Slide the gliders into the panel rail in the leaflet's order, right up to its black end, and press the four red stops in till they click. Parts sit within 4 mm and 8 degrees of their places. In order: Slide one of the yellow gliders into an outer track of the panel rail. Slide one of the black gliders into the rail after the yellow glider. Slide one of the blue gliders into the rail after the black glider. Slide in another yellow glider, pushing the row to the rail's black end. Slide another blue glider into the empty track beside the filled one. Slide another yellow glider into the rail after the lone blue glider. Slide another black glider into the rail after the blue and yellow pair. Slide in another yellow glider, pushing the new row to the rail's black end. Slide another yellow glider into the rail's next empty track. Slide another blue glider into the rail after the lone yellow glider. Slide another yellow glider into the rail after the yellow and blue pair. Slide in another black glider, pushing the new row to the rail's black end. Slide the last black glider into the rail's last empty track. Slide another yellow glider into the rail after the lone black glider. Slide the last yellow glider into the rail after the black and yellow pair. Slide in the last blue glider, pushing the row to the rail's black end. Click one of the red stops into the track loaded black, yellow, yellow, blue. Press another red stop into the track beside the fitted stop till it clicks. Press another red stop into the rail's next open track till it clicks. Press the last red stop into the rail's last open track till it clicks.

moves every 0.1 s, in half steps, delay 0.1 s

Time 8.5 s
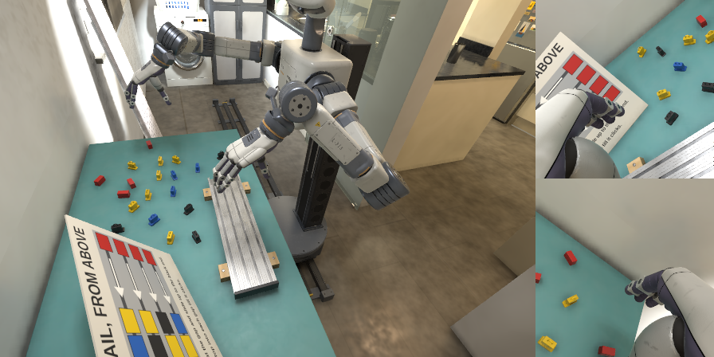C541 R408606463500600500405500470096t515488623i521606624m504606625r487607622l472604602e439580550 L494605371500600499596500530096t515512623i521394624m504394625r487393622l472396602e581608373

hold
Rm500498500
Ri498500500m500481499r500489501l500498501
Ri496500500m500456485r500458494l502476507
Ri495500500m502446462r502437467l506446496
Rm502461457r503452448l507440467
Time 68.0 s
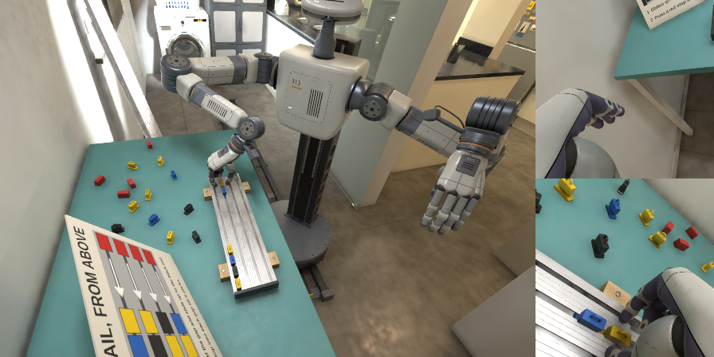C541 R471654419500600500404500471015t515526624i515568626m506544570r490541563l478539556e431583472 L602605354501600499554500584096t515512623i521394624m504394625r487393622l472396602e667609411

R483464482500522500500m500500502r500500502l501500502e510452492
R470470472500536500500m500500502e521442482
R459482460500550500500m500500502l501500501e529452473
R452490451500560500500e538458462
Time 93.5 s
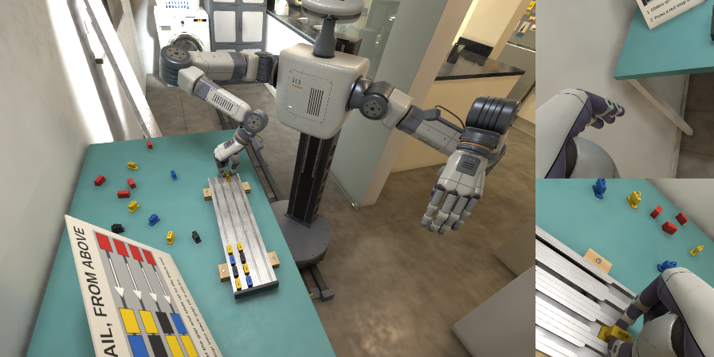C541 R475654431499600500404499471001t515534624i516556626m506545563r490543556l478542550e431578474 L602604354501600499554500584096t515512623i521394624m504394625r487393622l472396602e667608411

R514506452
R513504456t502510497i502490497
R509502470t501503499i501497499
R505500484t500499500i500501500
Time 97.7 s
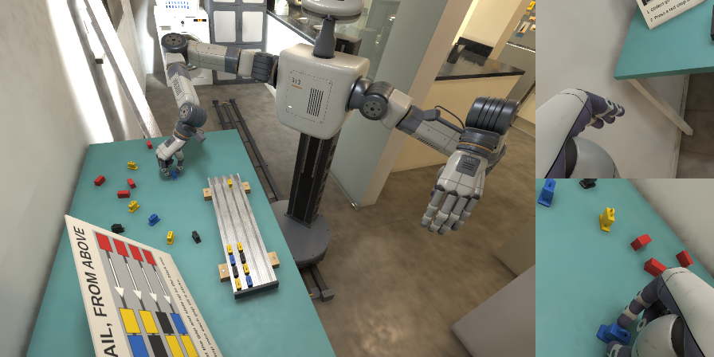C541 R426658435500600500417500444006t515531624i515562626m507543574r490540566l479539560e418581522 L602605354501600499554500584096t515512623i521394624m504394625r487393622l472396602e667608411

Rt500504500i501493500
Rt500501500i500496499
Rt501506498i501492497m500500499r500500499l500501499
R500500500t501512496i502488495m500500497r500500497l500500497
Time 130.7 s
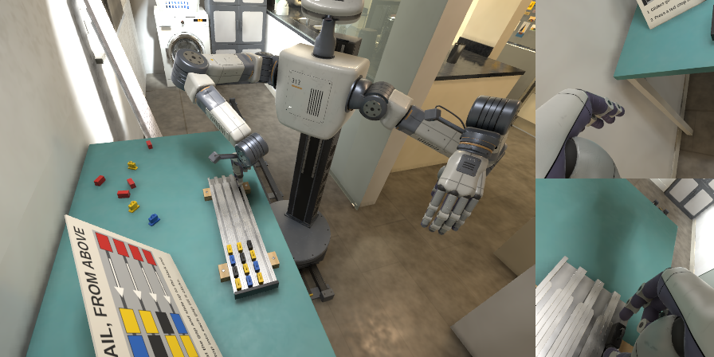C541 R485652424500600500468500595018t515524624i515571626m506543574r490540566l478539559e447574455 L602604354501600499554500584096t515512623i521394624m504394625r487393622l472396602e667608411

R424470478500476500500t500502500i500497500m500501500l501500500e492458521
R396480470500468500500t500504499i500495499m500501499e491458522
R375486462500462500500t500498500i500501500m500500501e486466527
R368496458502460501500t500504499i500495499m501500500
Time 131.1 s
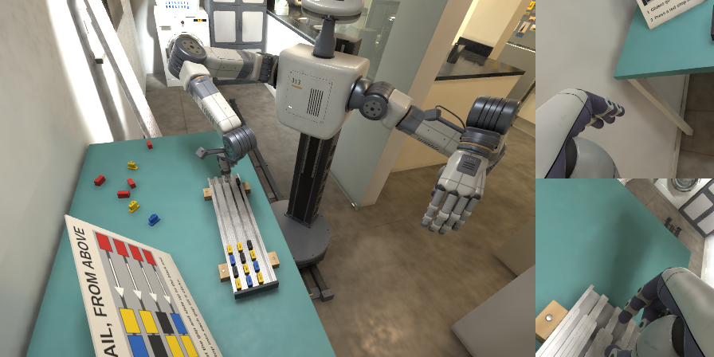C541 R472646420500600500455500589013t515527624i516567625m506544574r490540566l479539559e445567459 L602604354501600499554500584096t515512623i521394624m504394625r487393622l472396602e667608411

R360500455501458503500t499498501i499502501m500500501
R362504454499458502500t500503500i500497500m500500499
R362502454499458502500t500498501i500502501m500500501
R362502456499458502500i500501500
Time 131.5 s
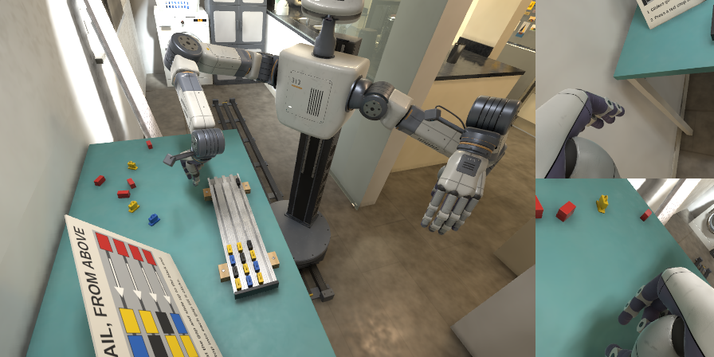C541 R446646412500600501433500574012t515527624i515566625m506543574r490540566l479539559e441567464 L602605354501600499554500584096t515512623i521394624m504394625r487393622l472396602e667608411

R362500456499458502500m500500501
R372502460499460502500
R389504466499464502500
R416506476499472502500
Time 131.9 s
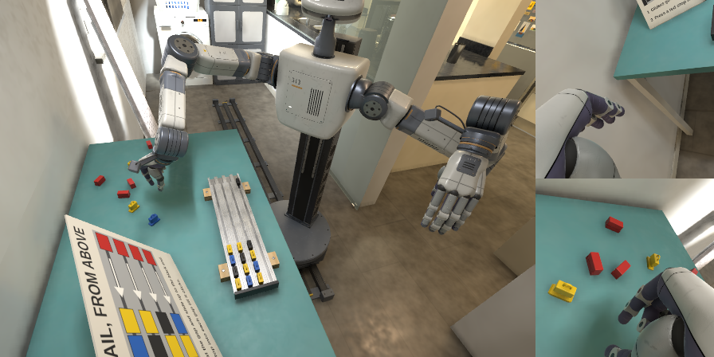C541 R420645404500600501415500553013t515527625i515567625m506543575r490540566l479539559e437569467 L602604354501600499554500584096t515512623i521394624m504394625r487393622l472396602e667608411

R442504483499482502500
R468502492499490502500
hold
hold
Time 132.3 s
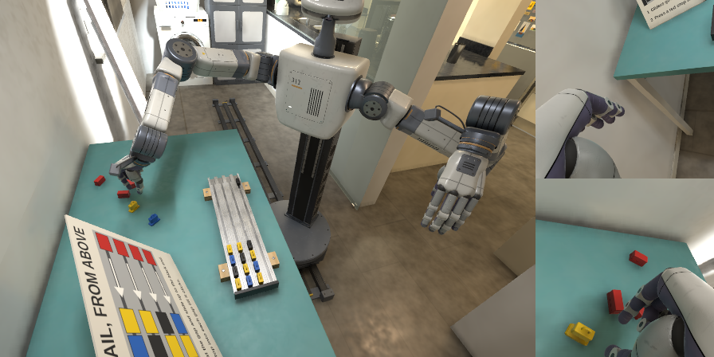C541 R407646400500600501409500540013t515526625i515567625m506543575r490540566l479539559e436572468 L602604354501600499554500584096t515512623i521394624m504394625r487393622l472396602e667608411

R501500498
hold
R499502497
R496516491
R493532481
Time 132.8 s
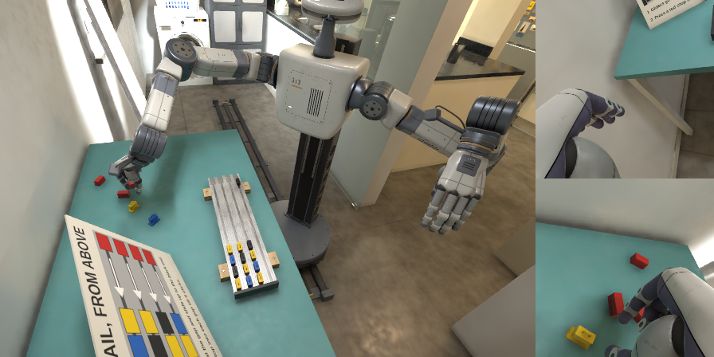C541 R406646400499600501408499540013t515526625i515567625m506543575r490540566l479539559e436572468 L602604354501600499554500584096t515512623i521394624m504394625r487393622l472396602e667608411

R491548476
R491552476
R496544483
R498530492t500506500i500495500
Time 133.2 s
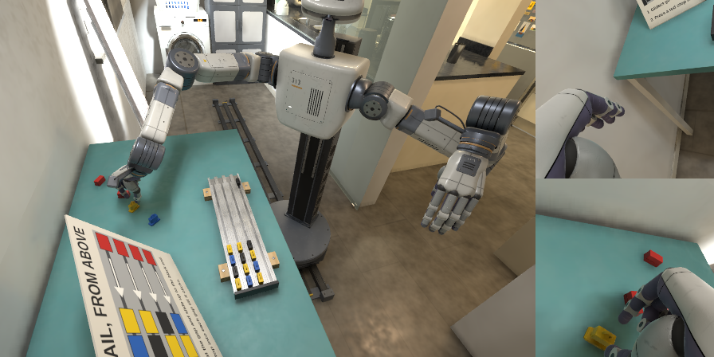C541 R405654396500600501408499540013t515526625i515567625m506543575r490540566l479539559e439578463 L602604354501600499554500584096t515512623i521394624m504394625r487393622l472396602e667608411

R501516498
R500508500t500506500i500495500
Rt500505500i501495500
Rt500505500i501495500
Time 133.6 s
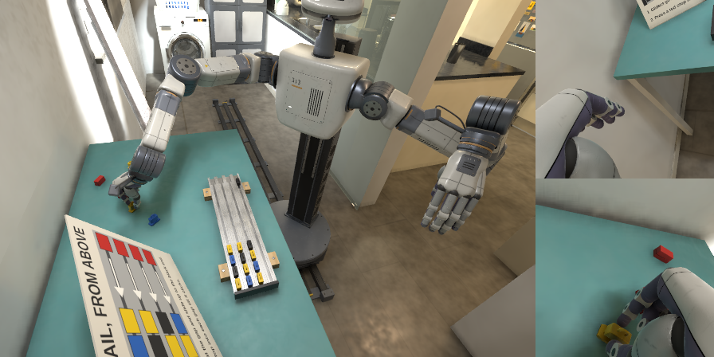C541 R405658395499600501408499540005t515532625i516562626m506543575r490540566l479539559e440581461 L602604354501600499554500584096t515512623i521394624m504394625r487393622l472396602e667608411

Rt499505500i500494500
Rt500503499i500497499
Rt501507497i501493497m500500498r500500499l500500499
R500498500t502512495i502488495m500500497r500500497l500500497
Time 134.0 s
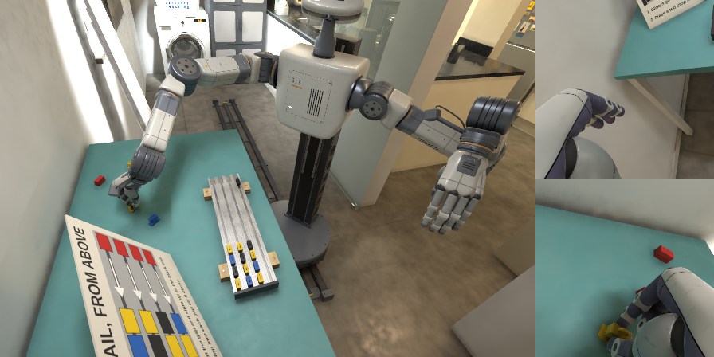C541 R405658395499600501408499540001t515535625i516559626m506543575r490540566l479539559e439581461 L602604354501600499554500584096t515512623i521394624m504394625r487393622l472396602e667608411

R499486502t501513495i502488495m500500497l501500497
R501468503498498499500i502488496m500500497r500500497
R512450507498496499500m500500497r500500497l501501497
R527438517500494500500m500500497
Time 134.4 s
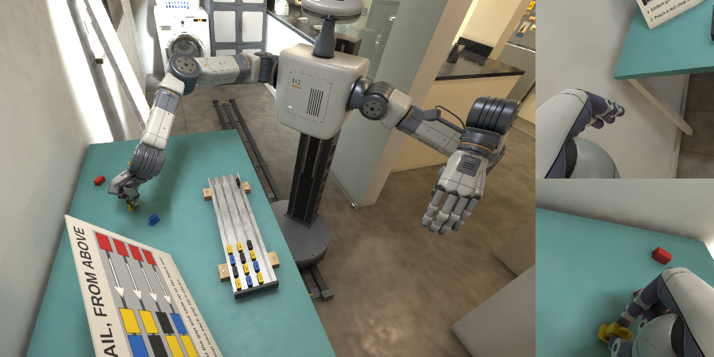C541 R405655395500600500408500539000t515536624i516558625m506544571r490540562l479539556e438577464 L602605353501600499554500584096t515512623i521394624m504394625r487393622l472396602e667608411

R553442533500488500500m500500497r500500497l500500498
R574454548500480500500m500500497r500501497l500500498
R592474560501474498500
R602490566501472498500m500500497r500501498l500501498
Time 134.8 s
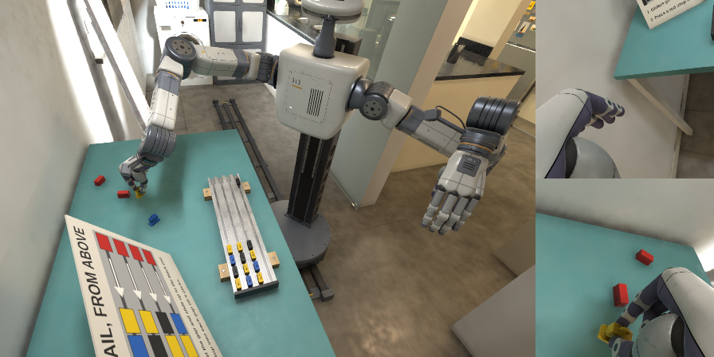C541 R414645401499600500405499532000t515536624i516558625m507544567r490541559l479539553e435569470 L602605353501600499554500584096t515512623i521394624m504394625r487393622l472396602e667608411

R606500568501472498500
R609502570501470498500m500500497r499501498l500501499
R610500573501470498500e494472532
R612500577501470498500
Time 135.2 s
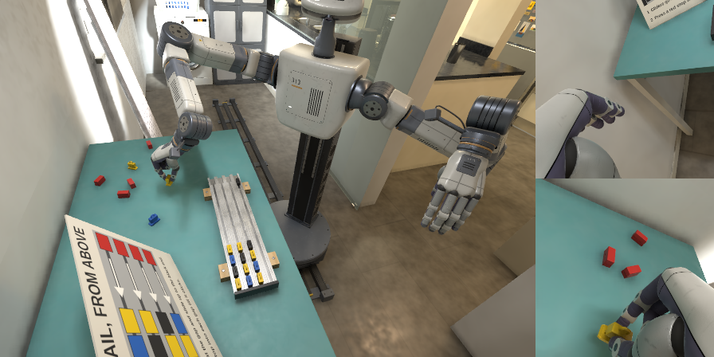C541 R433644414499600500401499514000t515536624i516558625m507544564r490542557l479541551e431562480 L602604354501600499554500584096t515512623i521394624m504394625r487393622l472396602e667608411

R611500576503472499500
R612500574503470499500
R609500570501470498500
R605504570501472498500t502511497m500501499r500501500l500501500e517486480
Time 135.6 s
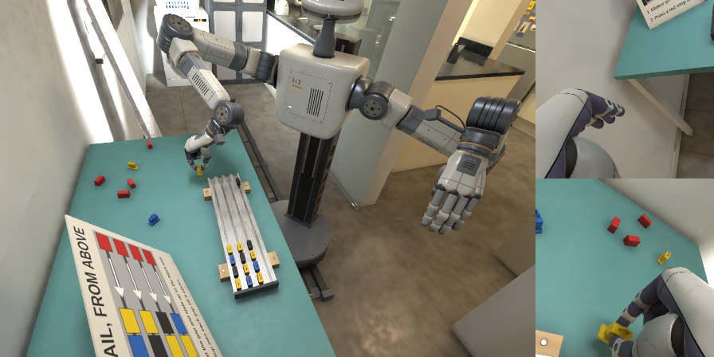C541 R455644428499600500400499494000t515536624i516558625m507544563r490542556l478541551e431558484 L602604354501600499554500584096t515512623i521394624m504394625r487393622l472396602e667608411

R595512564501474498500
R580522550503478499500
R559534534501484498500
R538542522501490498500
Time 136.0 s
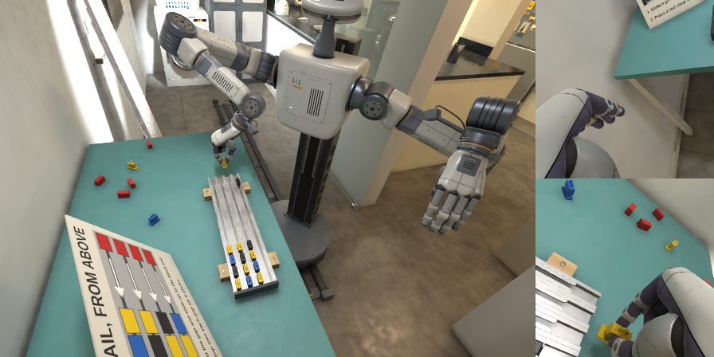C541 R473645441499600500403499476000t515536624i516558625m507545562r490543556l478542551e435557478 L602604354501600499554500584096t515512623i521394624m504394625r487393622l472396602e667608411

R517538511
R507528504
R502516501
R500506500
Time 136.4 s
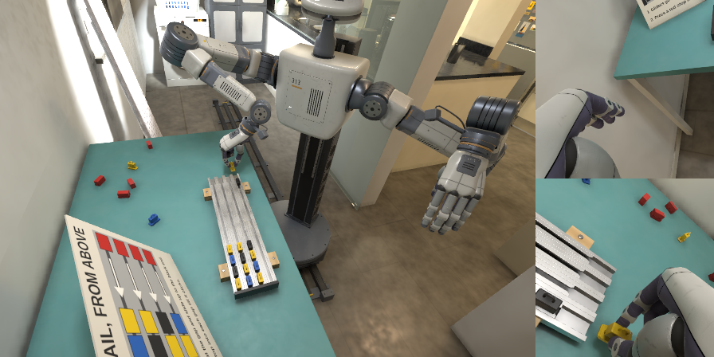C541 R478652443500600500404500472000t515536624i516558625m507545562r490543556l478542551e437562472 L602604354501600499554500584096t515512623i521394624m504394625r487393622l472396602e667608411

hold
hold
R506502487500498500500
R512502477500496500500
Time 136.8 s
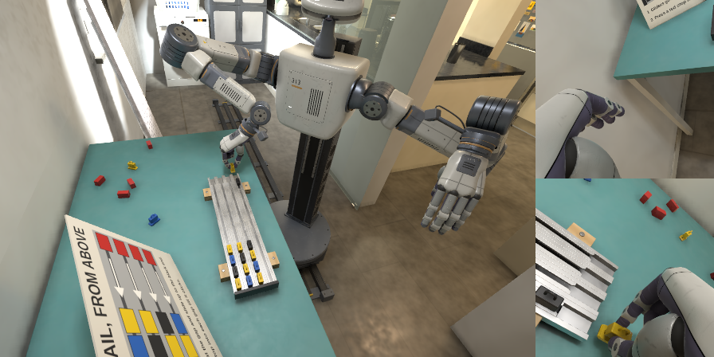C541 R478653443500600500404500472000t515536624i516558625m507545562r490543556l478542551e437562471 L602604354501600499554500584096t515512623i521394624m504394625r487393622l472396602e667608411

R515504469
R514506466
R511510464
R510512461
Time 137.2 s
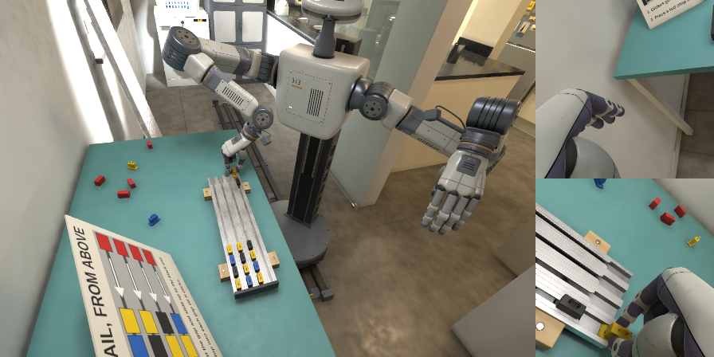C541 R481654437500600500404500470000t515536624i516558625m507545562r490543556l478542551e439563468 L602604354501600499554500584096t515512623i521394624m504394625r487393622l472396602e667608411

R513508456
R515508453
R515506450500500500500
R511504455t502510497i502491497
